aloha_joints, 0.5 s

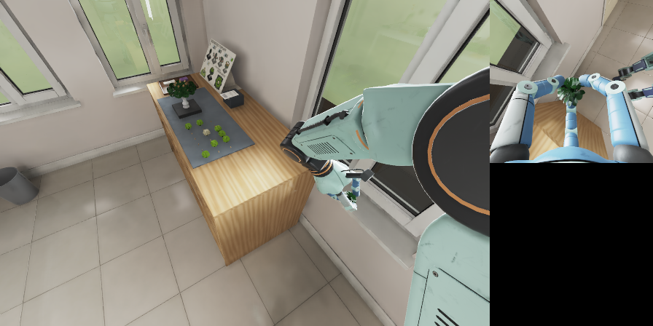R joints -25 22 112 -45 70 -80, 416 18 1081, 4 -69 -72, -65 53 -54, 29, tips 0 -21 147, 19 11 146, -21 12 146. Torso joints 321. Base. Head 15 48. Camera 45 229 1571, 65 17 -74, 26 -97 0
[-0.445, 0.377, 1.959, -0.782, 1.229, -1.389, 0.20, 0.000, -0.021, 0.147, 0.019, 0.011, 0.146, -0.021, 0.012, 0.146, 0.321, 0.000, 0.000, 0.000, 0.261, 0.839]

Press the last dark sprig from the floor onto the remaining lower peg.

[-0.447, 0.377, 1.959, -0.782, 1.230, -1.388, 0.10, 0.000, -0.015, 0.144, 0.016, 0.009, 0.145, -0.015, 0.006, 0.143, 0.320, -0.011, 0.030, -0.029, 0.261, 0.839]
